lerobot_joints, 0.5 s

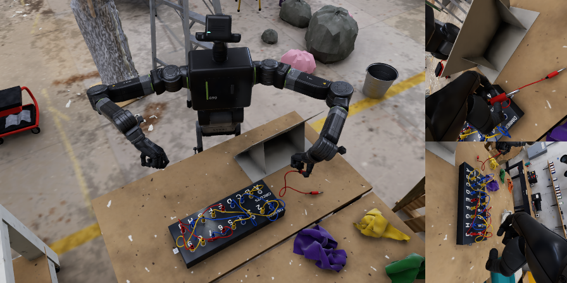R joints 76 78 -59 115 102 -64 -48, 434 -301 335, 41 -11 -91, 25 97 0, 16, tips 17 25 106, 17 69 108, 6 43 74, -10 41 66, -22 39 60. L joints 94 56 -95 88 114 -96 -140, 443 305 230, 33 -15 -93, 93 23 29, 2, tips 19 -35 106, 18 -59 108, 6 -45 63, -10 -43 56, -22 -42 51. Torso joints 379. Base. Camera 1167 -92 1365, -64 2 -77, 7 100 -3
{"right_j1.pos": 75.6, "right_j2.pos": 77.9, "right_j3.pos": -58.8, "right_j4.pos": 114.5, "right_j5.pos": 101.7, "right_j6.pos": -63.7, "right_j7.pos": -48.1, "right_grip.pos": 17, "right_thumb_x.pos": 17.3, "right_thumb_y.pos": 25.0, "right_thumb_z.pos": 106.3, "right_index_x.pos": 16.9, "right_index_y.pos": 69.4, "right_index_z.pos": 108.0, "right_middle_x.pos": 5.7, "right_middle_y.pos": 43.1, "right_middle_z.pos": 74.4, "right_ring_x.pos": -9.9, "right_ring_y.pos": 40.6, "right_ring_z.pos": 65.8, "right_little_x.pos": -21.6, "right_little_y.pos": 39.3, "right_little_z.pos": 59.7, "left_j1.pos": 93.9, "left_j2.pos": 56.1, "left_j3.pos": -94.5, "left_j4.pos": 87.7, "left_j5.pos": 114.3, "left_j6.pos": -95.6, "left_j7.pos": -139.9, "left_grip.pos": 3, "left_thumb_x.pos": 19.1, "left_thumb_y.pos": -34.6, "left_thumb_z.pos": 106.1, "left_index_x.pos": 18.2, "left_index_y.pos": -58.9, "left_index_z.pos": 107.6, "left_middle_x.pos": 6.1, "left_middle_y.pos": -45.1, "left_middle_z.pos": 62.9, "left_ring_x.pos": -10.4, "left_ring_y.pos": -42.5, "left_ring_z.pos": 56.1, "left_little_x.pos": -22.1, "left_little_y.pos": -42.1, "left_little_z.pos": 51.1, "t1.pos": 379.5, "forward.pos": 0.0, "left.pos": 0.0, "turn_left.pos": 0.0}

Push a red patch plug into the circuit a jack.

{"right_j1.pos": 75.5, "right_j2.pos": 78.0, "right_j3.pos": -58.9, "right_j4.pos": 114.6, "right_j5.pos": 101.6, "right_j6.pos": -63.4, "right_j7.pos": -48.2, "right_grip.pos": 17, "right_thumb_x.pos": 17.3, "right_thumb_y.pos": 25.0, "right_thumb_z.pos": 106.3, "right_index_x.pos": 17.2, "right_index_y.pos": 70.3, "right_index_z.pos": 107.3, "right_middle_x.pos": 5.7, "right_middle_y.pos": 43.3, "right_middle_z.pos": 74.0, "right_ring_x.pos": -9.9, "right_ring_y.pos": 40.6, "right_ring_z.pos": 65.7, "right_little_x.pos": -21.5, "right_little_y.pos": 39.4, "right_little_z.pos": 59.5, "left_j1.pos": 89.6, "left_j2.pos": 59.5, "left_j3.pos": -91.1, "left_j4.pos": 97.3, "left_j5.pos": 123.5, "left_j6.pos": -75.6, "left_j7.pos": -126.9, "left_grip.pos": 0, "left_thumb_x.pos": 20.0, "left_thumb_y.pos": -50.8, "left_thumb_z.pos": 96.2, "left_index_x.pos": 21.6, "left_index_y.pos": -42.6, "left_index_z.pos": 97.6, "left_middle_x.pos": 6.2, "left_middle_y.pos": -44.4, "left_middle_z.pos": 62.6, "left_ring_x.pos": -10.2, "left_ring_y.pos": -42.4, "left_ring_z.pos": 56.2, "left_little_x.pos": -21.7, "left_little_y.pos": -42.1, "left_little_z.pos": 51.1, "t1.pos": 380.8, "forward.pos": 0.0, "left.pos": 0.0, "turn_left.pos": 0.0}
